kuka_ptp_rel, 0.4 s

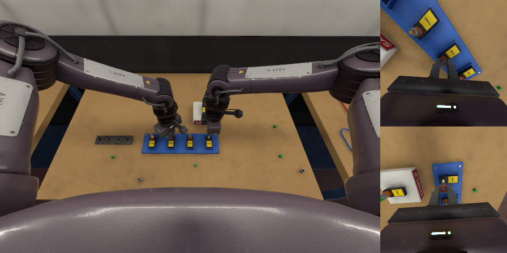R joints 90 25 -113 97 -67 -3 71, 449 -89 102, 0 0 -100, -100 -1 0, 17. L joints 96 17 -131 95 -51 3 -148, 450 90 63, 0 0 -100, -71 70 0, 17. Torso joints 867. Base. Head 0 60. Camera 124 -1 701, 50 0 -86, 0 -100 0

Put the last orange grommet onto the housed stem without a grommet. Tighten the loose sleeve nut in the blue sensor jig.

R: PTP_REL {A1 -3.10, A2 -1.02, A3 -1.30, A4 -2.78, A5 2.50, A6 -1.93, A7 -1.63}
R: GRIP(0.2)
L: PTP_REL {A1 -6.21, A2 4.11, A3 9.11, A4 -1.05, A5 -7.46, A6 -5.08, A7 41.95}
L: GRIP(28.2)
